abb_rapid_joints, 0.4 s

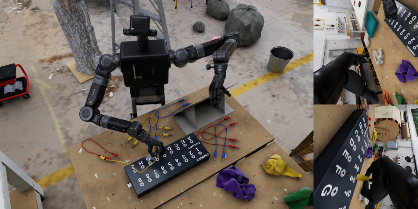R joints 51 26 -71 99 42 -39 -44, 500 43 125, 72 12 -69, -17 99 -1, 3, tips 15 34 106, 18 58 108, 6 45 63, -10 43 56, -22 42 51. L joints 55 106 -27 131 94 -54 -31, 368 387 444, 57 42 -71, -59 81 0, 96, tips 15 12 123, 21 -106 124, 4 -106 125, -13 -107 122, -28 -104 102. Torso joints 383. Base. Camera 1126 19 1365, -64 3 -77, 7 100 -3
T_ROB_R: MoveAbsJ [50.9,26.5,-71.2,99.4,42.2,-38.9,-44.4], vmax, fine, tool0;
T_ROB_R: g_MoveTo 2.7;
T_ROB_R: Set_thumb [15.4,33.9,106.0];
T_ROB_R: Set_index [18.4,57.8,107.7];
T_ROB_R: Set_middle [6.2,45.3,62.6];
T_ROB_R: Set_ring [-10.0,43.1,56.1];
T_ROB_R: Set_little [-22.0,41.8,50.6];
T_ROB_L: MoveAbsJ [54.9,106.3,-26.6,131.1,93.6,-53.9,-31.4], vmax, fine, tool0;
T_ROB_L: g_MoveTo 96.0;
T_ROB_L: Set_thumb [15.0,12.0,123.1];
T_ROB_L: Set_index [21.1,-105.7,124.2];
T_ROB_L: Set_middle [4.0,-106.2,125.3];
T_ROB_L: Set_ring [-12.5,-106.9,121.6];
T_ROB_L: Set_little [-28.1,-104.4,102.2];
Set_torso [382.8];
Set_base [0.0,0.0,0.0];

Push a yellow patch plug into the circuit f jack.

T_ROB_R: MoveAbsJ [48.3,27.4,-70.3,99.3,40.1,-33.9,-44.8], vmax, fine, tool0;
T_ROB_R: g_MoveTo 0.0;
T_ROB_R: Set_thumb [17.5,49.8,97.0];
T_ROB_R: Set_index [22.0,41.0,97.5];
T_ROB_R: Set_middle [6.2,45.4,62.5];
T_ROB_R: Set_ring [-10.1,43.3,56.0];
T_ROB_R: Set_little [-21.6,41.8,50.5];
T_ROB_L: MoveAbsJ [54.9,106.3,-26.7,131.1,93.6,-53.9,-31.4], vmax, fine, tool0;
T_ROB_L: Set_thumb [15.0,11.9,123.1];
Set_base [0.1,0.0,0.0];
